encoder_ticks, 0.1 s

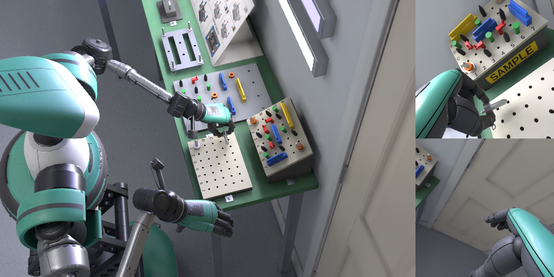R joints 101 84 -71 144 -99 87 -120, 350 -225 341, 0 0 -100, 100 0 0, 96, tips 15 -12 123, 21 106 124, 4 106 125, -13 107 122, -28 104 102. L joints 15 55 -39 120 11 -62 60, 466 223 52, 16 0 -99, -98 -6 -16, 9, tips 15 -30 124, 15 -62 125, 7 -45 62, -10 -43 56, -22 -42 51. Torso joints 331. Base. Camera 336 -831 1652, 4 55 -84, 99 -14 -4
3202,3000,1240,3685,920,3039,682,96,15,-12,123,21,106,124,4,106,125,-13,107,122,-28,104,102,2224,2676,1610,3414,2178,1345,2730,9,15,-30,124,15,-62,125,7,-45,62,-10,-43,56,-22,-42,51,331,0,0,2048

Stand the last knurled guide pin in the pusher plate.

3202,3000,1241,3685,920,3039,682,96,15,-12,123,21,106,124,4,106,125,-13,107,122,-28,104,102,2255,2693,1589,3415,2272,1394,2627,0,16,-44,120,17,-50,121,7,-45,62,-11,-43,56,-22,-42,51,331,0,0,2048
